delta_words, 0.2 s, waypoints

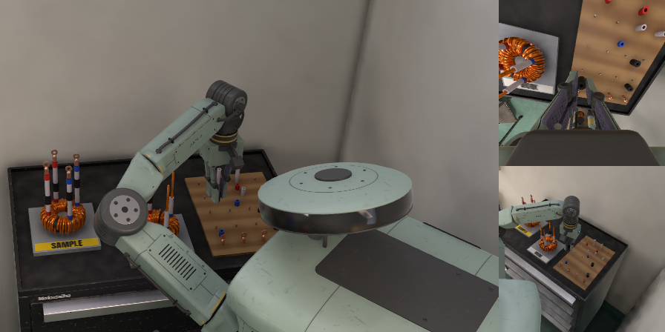R 42 1136 1557, 0 100 0, 88 -1 47, 13. Base. Camera 1244, 6 56 83, 99 -10 0

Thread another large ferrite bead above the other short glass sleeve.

R left 26 up 44 near 11 ccw 2 close 13 B500500500
